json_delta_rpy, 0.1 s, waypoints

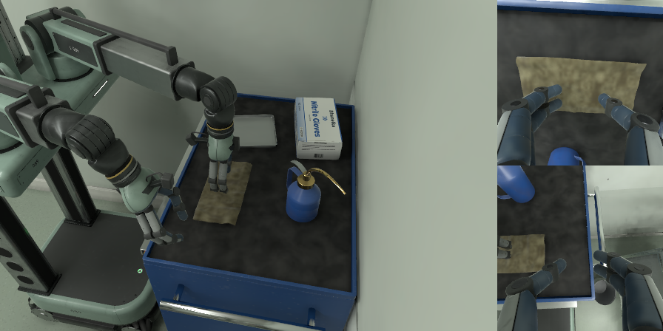R 587 -360 113, 50 0 -87, 0 -100 0, 40, tips 0 -29 145, 12 28 147, -12 28 147. L 630 -148 46, 0 -1 -100, 0 100 -1, 53, tips 0 36 146, 12 -35 146, -12 -35 146. Camera 821 -793 733, -14 71 -69, 98 19 0

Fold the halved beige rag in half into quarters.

{"right": {"position": {"x": 0.1, "y": -0.7, "z": 0.0}, "rotation": {"roll": -0.3, "pitch": -0.1, "yaw": 0.6}, "thumb": {"thumb_x": 0.0, "thumb_y": -0.9, "thumb_z": 0.6}, "index": {"index_x": 0.0, "index_y": 1.1, "index_z": -0.3}, "middle": {"middle_x": 0.0, "middle_y": 0.8, "middle_z": -0.3}}, "left": {"position": {"x": 1.3, "y": -2.9, "z": -22.9}, "rotation": {"roll": 0.0, "pitch": 0.0, "yaw": 0.4}, "grip": 0.43, "thumb": {"thumb_x": 0.0, "thumb_y": 0.5, "thumb_z": 0.0}, "index": {"index_x": 0.0, "index_y": -0.6, "index_z": 0.0}, "middle": {"middle_x": 0.0, "middle_y": -0.6, "middle_z": 0.0}}}
